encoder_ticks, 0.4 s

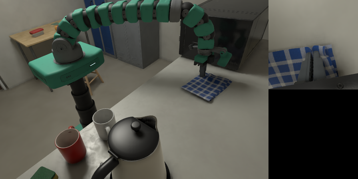R joints -48 27 12 3 -5 28 29, 680 385 916, 6 -1 -100, 5 100 0, 4. Torso joints 395. Camera 974 -391 1438, -58 54 -61, 73 68 -10
1498,2360,2179,2077,1994,2367,2374,4,395

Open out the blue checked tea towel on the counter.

1538,2351,2165,2072,2002,2391,2279,6,395
